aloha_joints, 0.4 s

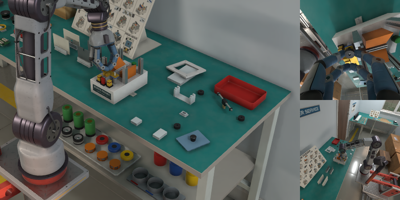R joints -15 3 116 -13 70 40, 690 45 120, -8 -25 -96, 95 -32 1, 18, tips 18 -17 146, 18 16 146, -18 5 142, -18 -6 142. Torso joints 156. Base. Camera -389 -1053 1100, 62 51 -59, 64 -76 2
[-0.268, 0.046, 2.026, -0.236, 1.227, 0.697, 0.14, 0.018, -0.017, 0.146, 0.018, 0.016, 0.146, -0.018, 0.005, 0.142, -0.018, -0.006, 0.142, 0.156, 0.000, 0.000, 0.000]

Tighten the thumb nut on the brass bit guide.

[-0.242, 0.071, 1.996, -0.176, 1.282, 0.954, 0.02, 0.018, 0.006, 0.135, 0.019, -0.016, 0.129, -0.018, -0.014, 0.131, -0.018, 0.014, 0.132, 0.156, 0.000, 0.000, 0.000]
